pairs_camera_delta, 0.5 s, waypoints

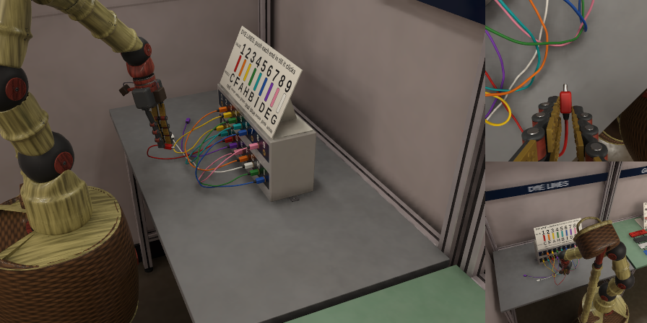R -241 -64 1567, 19 87 45, -35 49 -80, 13. Base. Camera 1737, -3 -85 -52

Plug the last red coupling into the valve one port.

position x=+35 y=-134 z=+85 rotation rx=-0.3 ry=-25.4 rz=-15.2 grip=-13 | base forward=+0 left=+0 turn_left=+0.0
